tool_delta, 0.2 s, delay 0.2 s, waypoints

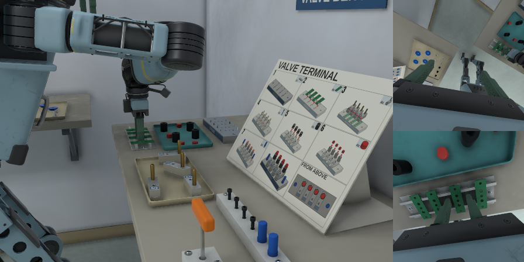R -178 359 1193, 0 100 0, 25 0 -97, 36. L -385 -9 1492, 0 100 0, 50 0 -87, 110. Base. Camera 381, 0 28 96, 100 1 0

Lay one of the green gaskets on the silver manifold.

R500500500499500499477 L500500500 B500500500
